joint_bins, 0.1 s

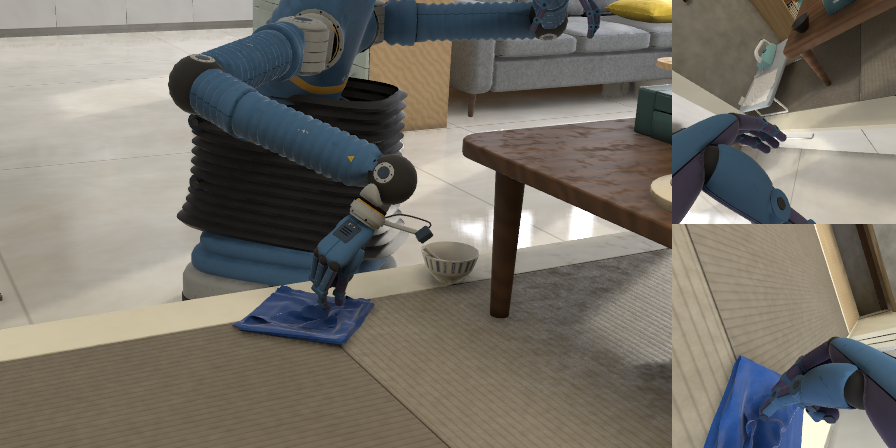R joints 114 95 -95 80 62 -99 95, 470 -989 62, -23 18 -96, -43 -90 -6, 2, tips 17 29 144, 16 58 142, 6 35 80, -9 31 71. L joints 120 21 -58 114 62 -116 76, 703 -28 426, 0 0 -100, -100 0 0, 116, tips 15 27 139, 23 -111 142, 6 -111 142, -10 -112 137. Torso joints 10. Camera 993 -2520 749, -31 90 -32, 94 33 2

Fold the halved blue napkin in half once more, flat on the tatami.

134 134 125 136 125 137 124 1 128 128 128 128 128 128 128 128 128 128 128 128 129 128 128 128 128 128 128 255 128 128 128 128 128 128 128 128 128 128 128 128 127
